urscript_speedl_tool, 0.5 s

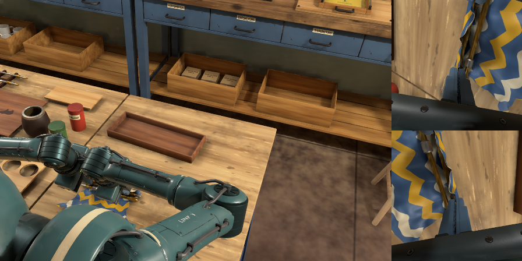R -160 785 701, 15 88 45, 29 -47 83, 2. L -266 784 735, 14 89 44, -29 46 -84, 2. Base. Camera 816, 2 63 77, 100 -4 0

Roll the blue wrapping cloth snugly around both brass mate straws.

speedl(in_tool([0.001, -0.027, -0.011, -0.28, 0.00, 0.00]), a=5) # right
rq_move(247) # right
speedl(in_tool([0.001, 0.027, -0.010, 0.28, 0.00, -0.01]), a=5) # left
rq_move(247) # left
set_base([0.000, 0.000, 0.000])
